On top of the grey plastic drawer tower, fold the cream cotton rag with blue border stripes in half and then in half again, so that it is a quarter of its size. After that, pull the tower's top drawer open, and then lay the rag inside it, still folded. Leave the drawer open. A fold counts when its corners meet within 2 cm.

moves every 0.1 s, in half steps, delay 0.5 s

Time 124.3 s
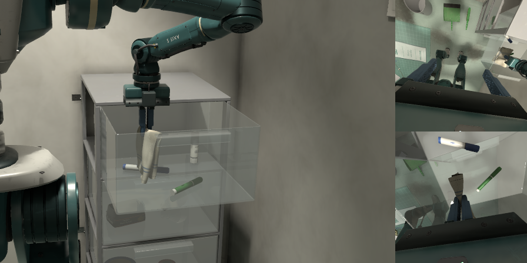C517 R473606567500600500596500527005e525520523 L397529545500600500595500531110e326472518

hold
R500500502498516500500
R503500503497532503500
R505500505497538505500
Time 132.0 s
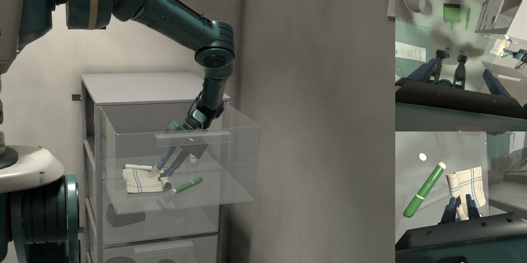C517 R484633578446582482422443474023e514539530 L397529545500600500595500531110e326472518

R493436496517472487503
R494434493515472486500
R494432491512472482503
R492430492512472482500
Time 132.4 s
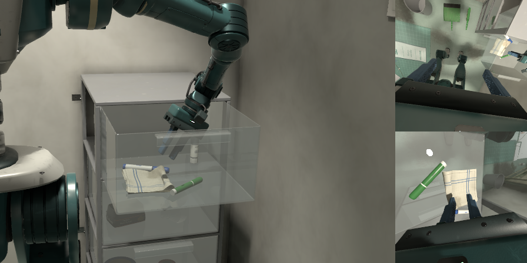C517 R485621578453587484423451459026e520529527 L397529545500600500595500531110e326472518

R492428492512472482500
R494428491512472482500
R494428491512472481505
R491428490512474481500
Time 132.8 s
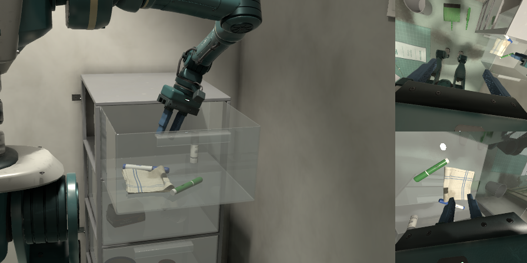C517 R484608577465593487430465438029e525519523 L397529545500600500595500531110e326472518

R491428490512474482500
R493430489510472483500
R492436492510474483500
R495460495505484488500
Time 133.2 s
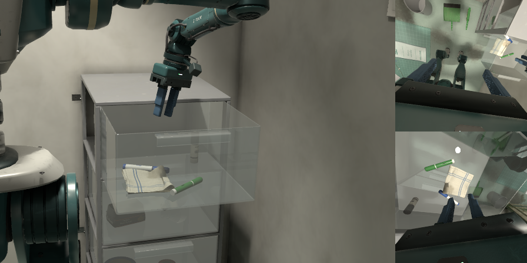C517 R482592576480598491441481422032e528512519 L397529545500600500595500531110e326472518

R500486498501494496503
hold
hold
hold
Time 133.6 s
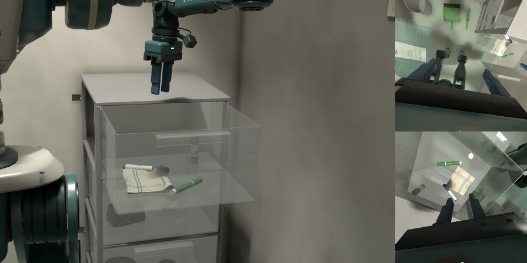C517 R481577574495600498456496410037e530508517 L397529545500600500595500531110e326472518

hold
hold
hold
hold
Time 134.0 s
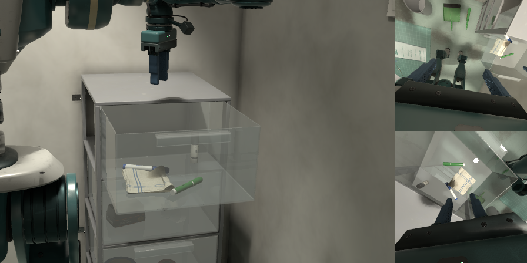C517 R480571573500600500463500407040e530508517 L397529545500600500595500531110e326472518

hold
hold
hold
hold
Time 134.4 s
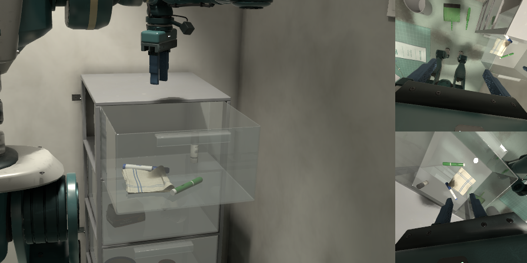C517 R480572573500600500463500407040e530508517 L397529545500600500595500531110e326472518

hold
hold
hold
hold
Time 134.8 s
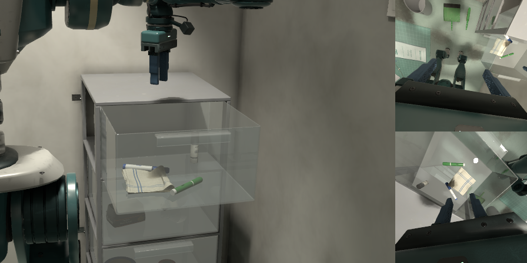C517 R480572573500600500463500407040e530508517 L397529545500600500595500531110e326472518

done
